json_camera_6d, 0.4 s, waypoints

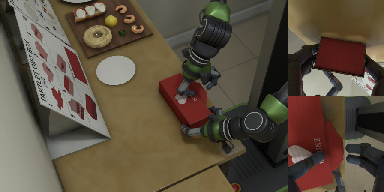R 179 -18 1216, 21 54 81, 87 -49 10, 38, tips 0 -29 130, 12 25 130, -12 26 131. L 173 74 1186, -29 -16 94, -88 44 -20, 74, tips 0 54 145, 12 -35 148, -12 -39 148. Base. Camera 1014, -7 -62 -78
{"right": {"position": [0.179, -0.018, 1.216], "rotation": [-0.453, -0.681, 0.576, 0.865, -0.491, 0.100], "gripper": 0.038, "thumb": [0.000, -0.029, 0.130], "index": [0.012, 0.025, 0.130], "middle": [-0.012, 0.026, 0.131]}, "left": {"position": [0.173, 0.074, 1.186], "rotation": [0.388, 0.883, 0.264, -0.875, 0.443, -0.195], "gripper": 0.074, "thumb": [0.000, 0.054, 0.145], "index": [0.012, -0.035, 0.148], "middle": [-0.012, -0.039, 0.148]}, "base": [0.000, 0.000, 0.000]}

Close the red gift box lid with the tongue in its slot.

{"right": {"position": [0.164, -0.014, 1.209], "rotation": [-0.454, -0.681, 0.574, 0.835, -0.551, 0.008], "gripper": 0.037, "thumb": [0.000, -0.027, 0.130], "index": [0.012, 0.026, 0.131], "middle": [-0.012, 0.026, 0.131]}, "left": {"position": [0.173, 0.074, 1.186], "rotation": [0.385, 0.884, 0.264, -0.876, 0.440, -0.197], "gripper": 0.059, "thumb": [0.000, 0.033, 0.145], "index": [0.012, -0.007, 0.142], "middle": [-0.012, -0.037, 0.148]}, "base": [0.000, 0.000, 0.000]}
